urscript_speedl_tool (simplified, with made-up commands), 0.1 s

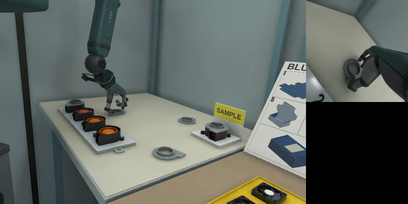R -141 273 902, 1 100 1, 64 -2 77, 35, tips 15 12 111, 15 81 112, 6 43 74. Base. Camera 286, 1 24 97, 100 -5 0

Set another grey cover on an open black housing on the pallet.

speedl(in_tool([-0.001, -0.001, 0.023, 0.00, 0.00, 0.00]), a=5)
rq_move(162)
set_thumb([0.000, 0.000, 0.000])
set_index([0.000, 0.000, 0.000])
set_middle([0.000, 0.000, 0.000])
set_base([0.000, 0.000, 0.00])
